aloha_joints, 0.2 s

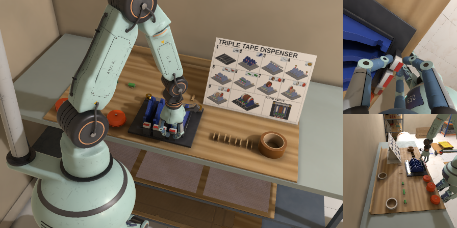R joints 35 20 137 13 17 130, 252 -194 72, -1 0 -100, -100 -3 1, 23, tips 0 -26 147, 14 8 147, -14 8 147. Torso joints 280. Base. Camera -612 -445 1035, 69 21 -69, 32 -95 3
[0.612, 0.356, 2.384, 0.235, 0.304, 2.274, 0.16, 0.000, -0.026, 0.147, 0.014, 0.008, 0.147, -0.014, 0.008, 0.147, 0.280, 0.000, 0.000, 0.000]

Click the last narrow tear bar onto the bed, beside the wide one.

[0.612, 0.356, 2.383, 0.235, 0.304, 2.274, 0.11, 0.000, -0.026, 0.147, 0.009, 0.005, 0.147, -0.009, 0.005, 0.147, 0.280, 0.000, 0.000, 0.000]
